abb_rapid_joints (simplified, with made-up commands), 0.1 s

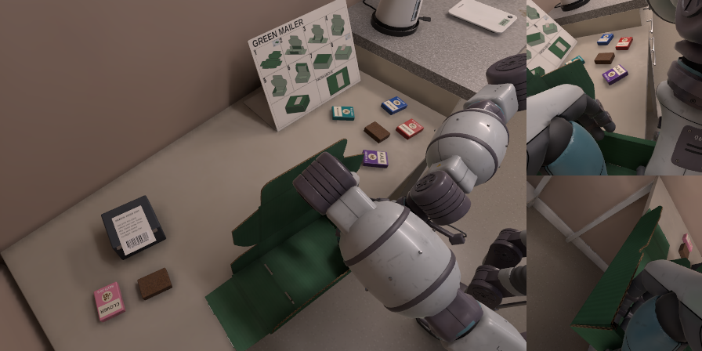R joints 61 -16 -93 79 23 -74 13, 434 447 838, 37 -29 -88, 23 95 -21, 32, tips 21 31 153, 30 85 154, 6 82 154. L joints 14 48 8 100 80 -99 -50, 482 476 927, -25 2 -97, -45 88 14, 98, tips 22 1 153, 30 -118 154, 7 -117 154. Torso joints 554. Base. Camera 352 897 1628, 40 -43 -81, -72 -69 0
T_ROB_R: MoveAbsJ [61.4,-16.1,-93.2,79.3,22.8,-73.8,13.1], v10, fine, tool0;
T_ROB_R: g_MoveTo 32.1;
T_ROB_R: Set_thumb [21.1,31.1,153.1];
T_ROB_R: Set_index [29.6,84.8,154.5];
T_ROB_R: Set_middle [6.0,82.4,154.4];
T_ROB_L: MoveAbsJ [14.0,47.9,8.1,99.6,80.1,-98.9,-49.6], v10, fine, tool0;
T_ROB_L: g_MoveTo 97.9;
T_ROB_L: Set_thumb [21.6,1.2,152.9];
T_ROB_L: Set_index [29.6,-117.6,154.1];
T_ROB_L: Set_middle [6.5,-116.6,154.1];
Set_torso [553.9];
Set_base [0.0,0.0,0.0];

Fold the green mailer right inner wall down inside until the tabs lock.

T_ROB_R: MoveAbsJ [61.3,-16.1,-93.2,79.3,22.9,-73.7,13.0], v20, fine, tool0;
T_ROB_R: g_MoveTo 30.5;
T_ROB_R: Set_thumb [21.5,32.6,152.9];
T_ROB_R: Set_index [29.9,84.5,154.2];
T_ROB_R: Set_middle [6.0,82.5,154.4];
T_ROB_L: MoveAbsJ [17.9,49.3,1.6,98.3,83.7,-99.6,-52.6], v300, fine, tool0;
T_ROB_L: g_MoveTo 98.7;
T_ROB_L: Set_thumb [21.6,1.4,152.9];
T_ROB_L: Set_index [29.6,-117.4,154.1];
T_ROB_L: Set_middle [6.3,-117.6,153.9];
